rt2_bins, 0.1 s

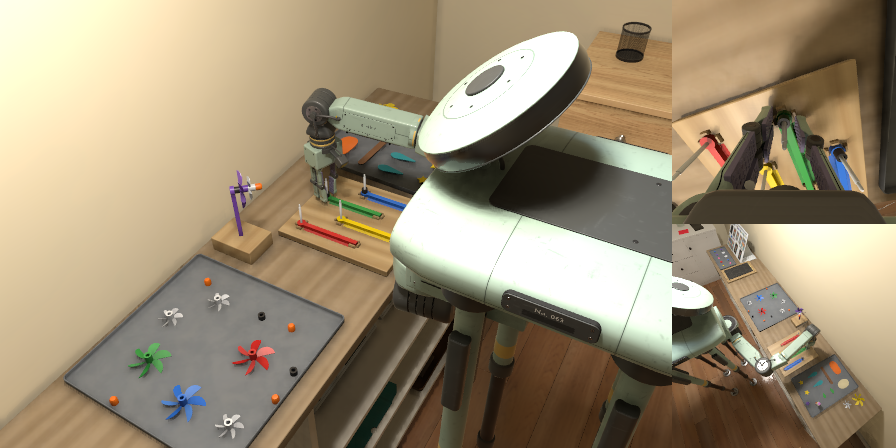R 667 -312 50, 0 0 -100, -31 -95 0, 28. Base. Camera -98 742 1041, 44 -62 -65, -84 -54 -5

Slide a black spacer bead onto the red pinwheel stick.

0 128 128 138 128 128 128 196 128 128 128
